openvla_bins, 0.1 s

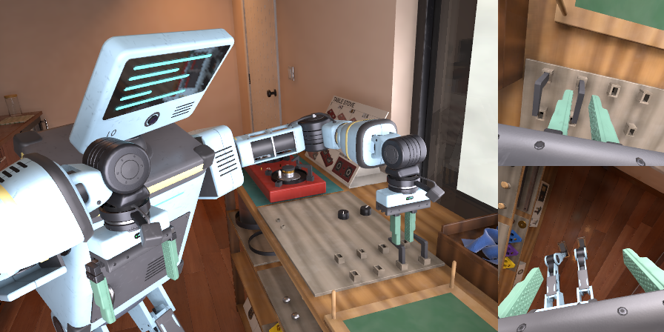R -165 193 602, 8 94 33, -62 31 -72, 110. L 361 168 913, 9 96 27, -97 15 -21, 24. Base. Camera 1479, -8 -94 -33

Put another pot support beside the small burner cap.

128 128 128 128 128 128 255 128 128 128 128 128 128 55 128 128 128
